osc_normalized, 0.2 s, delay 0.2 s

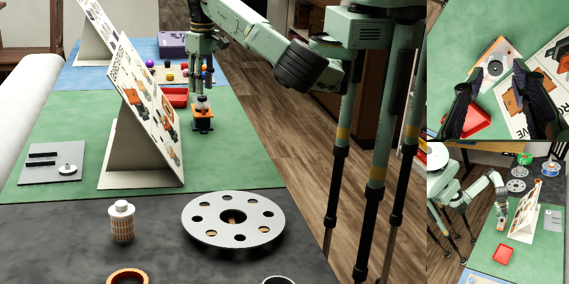R 592 10 133, 0 0 -100, 71 70 0, 42. Base. Camera 706 1303 549, -10 -90 -41, -99 11 1

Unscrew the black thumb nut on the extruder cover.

[0.002, 0.000, -0.045, 0.000, 0.000, 0.000, 0.72, 0.000, 0.000, 0.000]
